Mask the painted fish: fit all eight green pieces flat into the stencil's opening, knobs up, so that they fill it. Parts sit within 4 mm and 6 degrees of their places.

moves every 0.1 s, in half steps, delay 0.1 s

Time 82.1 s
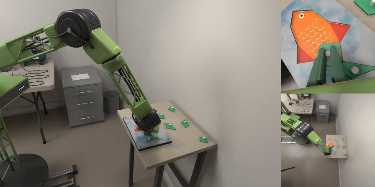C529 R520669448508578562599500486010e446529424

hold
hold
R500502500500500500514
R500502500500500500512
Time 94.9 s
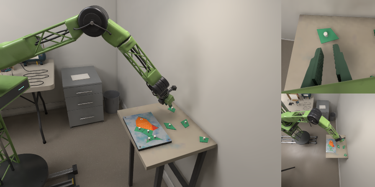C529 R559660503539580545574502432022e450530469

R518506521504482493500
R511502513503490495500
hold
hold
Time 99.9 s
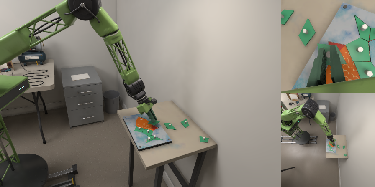C529 R531663455554579471452500412010e441511470

R487506482497512496500
R494502490
R499502497500502500500
R500500500
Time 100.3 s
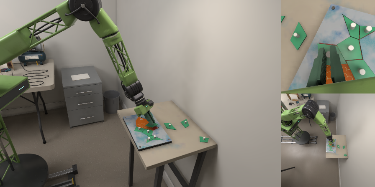C529 R529663452553578467447500415010e441512470

hold
R500500500
R502506501
R502514501
R503520499
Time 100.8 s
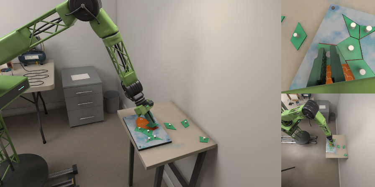C529 R529664452553578467447500415010e442513470

R501520498500502500500
R500518500
R500512500
R503506499
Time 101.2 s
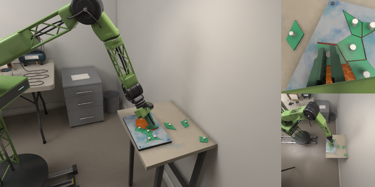C529 R529668452553578467447500415010e443516470

R505502498
R504502497
R504502497
hold
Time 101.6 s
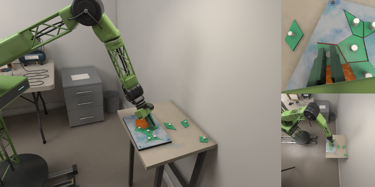C529 R530669452553578467447500415010e444517470

hold
hold
R500502500500500500514
R500502500500500500512
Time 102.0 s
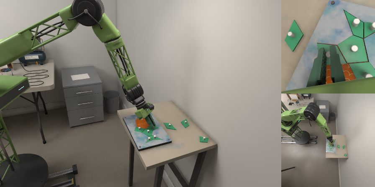C529 R530669452553578467447500415010e444517470

hold
hold
R501494498
R501478498499500497500
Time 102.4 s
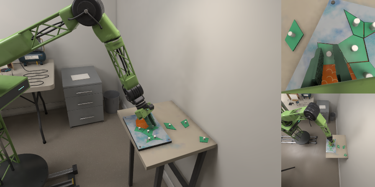C529 R530669452553578467447500415022e443517470

R503464499499496497500
R505462503500492500500
R512470504502486505500
R516478509501478510500
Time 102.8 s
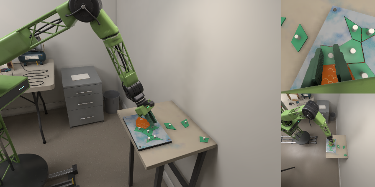C529 R531662452555578469450500413022e441511468

R520484509501474512500
R524492511501472512500
R523500512501470512500
R522500510501468510500
